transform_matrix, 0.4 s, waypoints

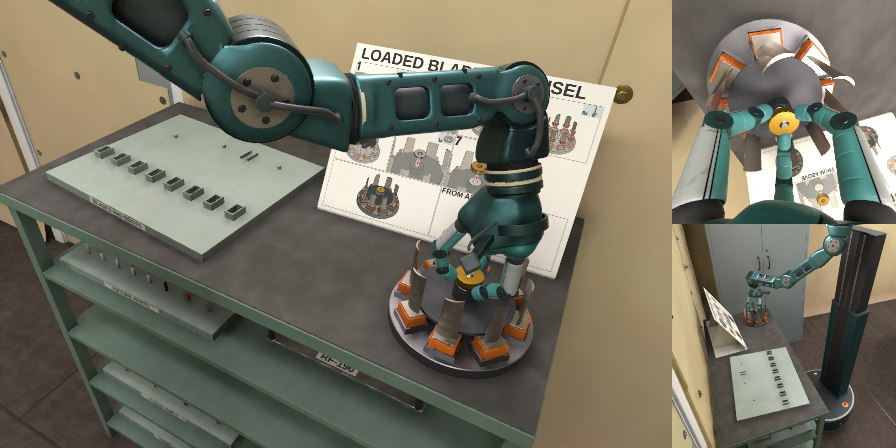R 353 -436 89, 19 16 -97, 73 64 24, 31, tips 0 -24 152, 19 11 152, -21 12 153. Base. Camera -165 -396 523, 77 22 -59, 30 -95 4
matrix: -0.662 0.726 0.185 0.353 0.749 0.644 0.155 -0.436 -0.006 0.241 -0.970 0.089; gripper: 0.031; thumb: 0.000 -0.024 0.152; index: 0.019 0.011 0.152; middle: -0.021 0.012 0.153
base: 0.000 0.000 0.000

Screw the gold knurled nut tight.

matrix: 0.168 0.955 0.242 0.354 0.986 -0.163 -0.042 -0.436 -0.001 0.246 -0.969 0.089; gripper: 0.016; thumb: 0.000 -0.010 0.146; index: 0.002 0.001 0.142; middle: -0.001 0.000 0.142
